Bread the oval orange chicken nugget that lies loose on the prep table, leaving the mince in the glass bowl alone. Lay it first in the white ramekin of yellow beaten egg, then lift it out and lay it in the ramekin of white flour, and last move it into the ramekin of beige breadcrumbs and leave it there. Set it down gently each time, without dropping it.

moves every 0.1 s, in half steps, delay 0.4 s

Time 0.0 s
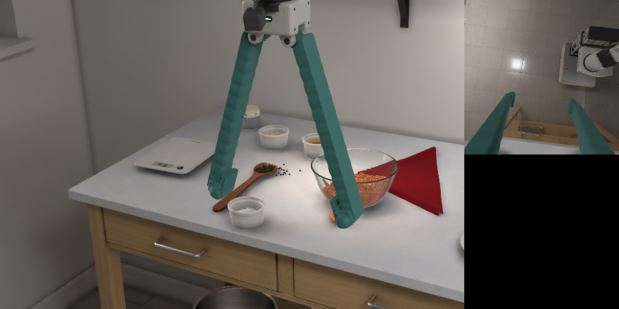C522 R509631514500600500416500554190e382545512

hold
R502502508
R505506517500498500460
R510512537500494500460
R516518556502492499460
R524524574502490499460
R531530589502488499460
R531534597504486499460
R531534597504488499460
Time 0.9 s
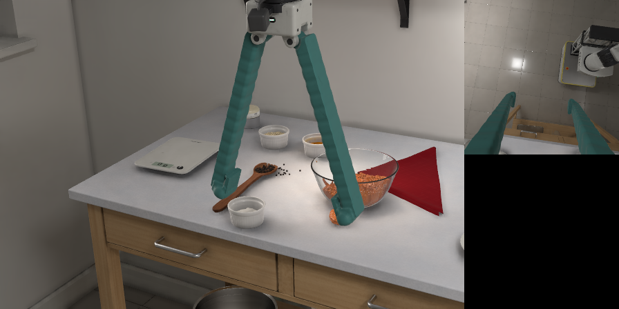C522 R511634521500600500414500551177e384545514

R530534595506488498460
R532538595506488498460
R532538595506486500460
R534536598506486500460
R532536599506486498460
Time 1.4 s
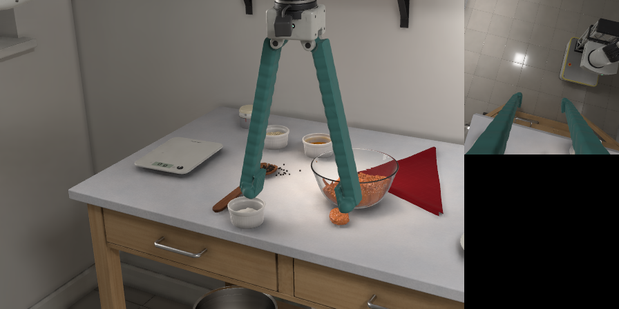C522 R520643546500600499409500541132e394548521

R530536600506488498464
R530536600506488498500
R532540599506486498500
R532540599506486498500
R532542601506488498500
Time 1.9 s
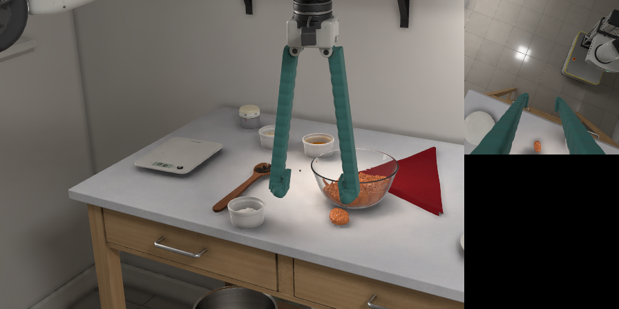C522 R528652573500600501404500529087e406552530

R530540602506488498500
R530536600504486499500
R531538597504486499500
R529540598506486498500
R528538594506488498500
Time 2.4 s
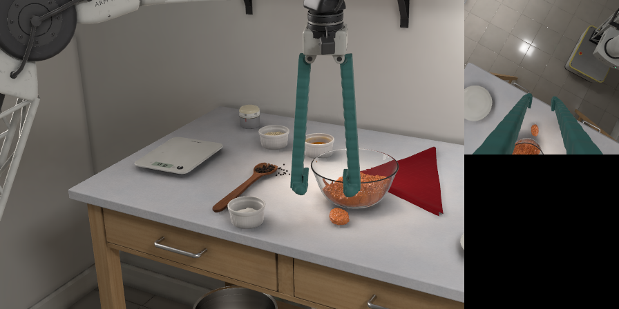C522 R536663600500600502402500517069e420559543

R530538587506490498500
R527544577504490499500
R523550566504492499500
R519556553
R513556536
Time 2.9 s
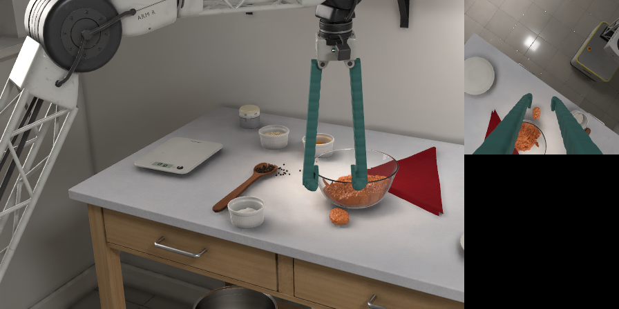C522 R544674626500600503400500505069e433569558

R507546523504500499500
R504530513
R502514506
hold
hold
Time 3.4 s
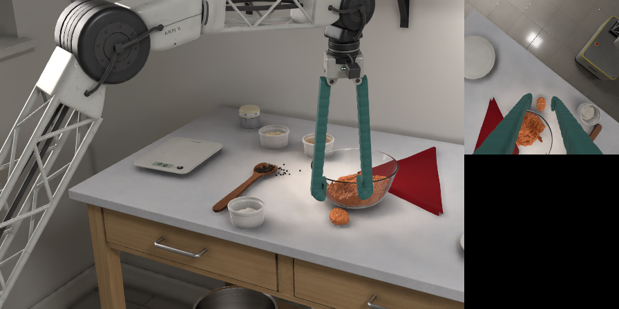C522 R549689639499600504400499502069e440576566

hold
hold
R499504498500498500500
R499512496500496500485
R499520496500494500500
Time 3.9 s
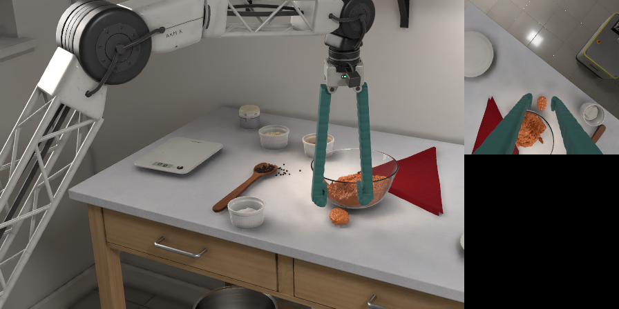C522 R549690639500600505400500502069e440576566

R499526496500494500481
R501534496500496500500
R501538496499496498500
R499534496
R499526498
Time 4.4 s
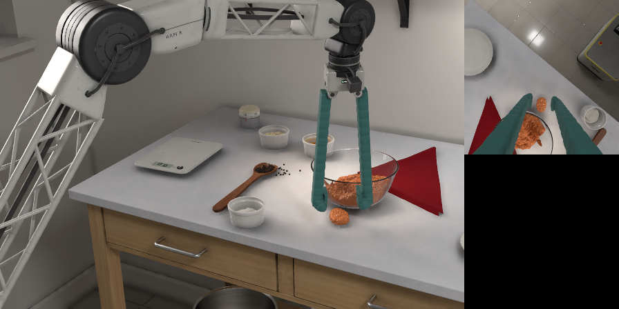C522 R549694638500600505400500498061e440576566

R500518500
R500510500
R500504500
hold
hold
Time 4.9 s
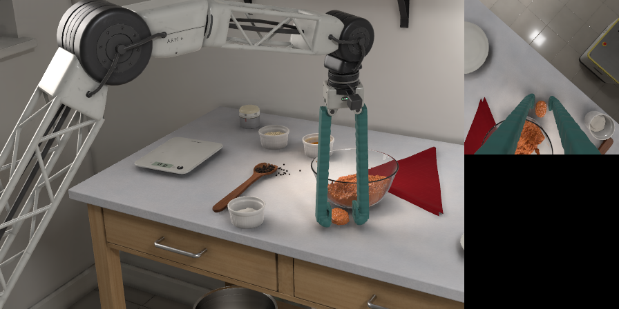C522 R549702638500600505400500496050e440576566

R500500500500500500460
R500500500500500500460
R499500498500500500460
hold
R500498500
R500498500500500500463
R500500500
hold
